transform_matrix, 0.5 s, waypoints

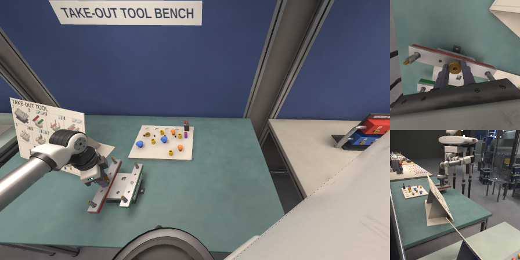R 649 134 95, 0 0 -100, 100 -3 0, 28. Base. Camera 242 -40 628, 62 -35 -70, -49 -87 0
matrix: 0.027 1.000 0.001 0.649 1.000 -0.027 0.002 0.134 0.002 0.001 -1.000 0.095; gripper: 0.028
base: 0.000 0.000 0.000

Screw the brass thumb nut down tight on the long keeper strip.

matrix: 0.885 0.465 -0.003 0.649 0.465 -0.885 0.006 0.134 0.000 -0.006 -1.000 0.095; gripper: 0.000
